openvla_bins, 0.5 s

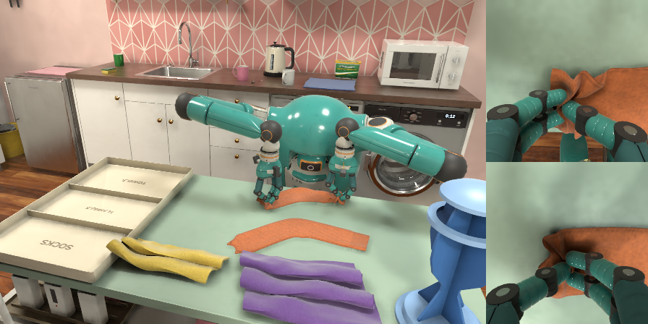R 80 123 1169, -1 91 41, 83 -22 51, 0, tips 0 -5 142, 12 7 145, -12 6 145. L 327 112 1198, 2 91 41, -95 -11 29, 0, tips 0 4 141, 12 -8 145, -12 -8 145. Base. Camera 1408, 1 -91 -41

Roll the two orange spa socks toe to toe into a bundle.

127 98 106 128 131 129 0 128 128 128 128 128 128 128 128 128 126 99 101 128 131 129 0 128 127 128 128 128 128 128 128 128 128 128 128
